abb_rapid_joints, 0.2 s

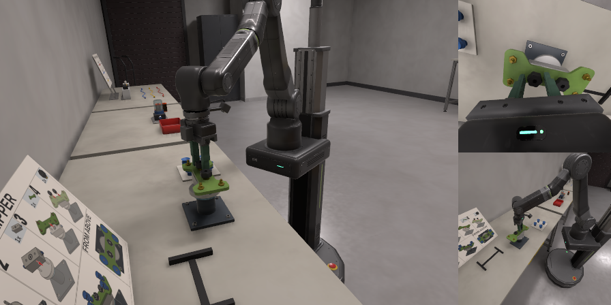R joints -14 40 77 0 64 25, 597 69 1003, 0 0 -100, 19 98 0, 39. Torso joints 487. Base. Camera 1111 656 1323, -69 -64 -35, -67 74 -5
MoveAbsJ [-14.3,39.5,76.6,-0.1,63.8,25.4], vmax, fine, tool0;
g_MoveTo 38.8;
Set_torso [487.0];
Set_base [0.0,0.0,0.0];

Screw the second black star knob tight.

MoveAbsJ [-14.2,39.5,76.5,-0.1,63.9,-1.7], vmax, fine, tool0;
Set_base [-0.1,0.1,0.0];
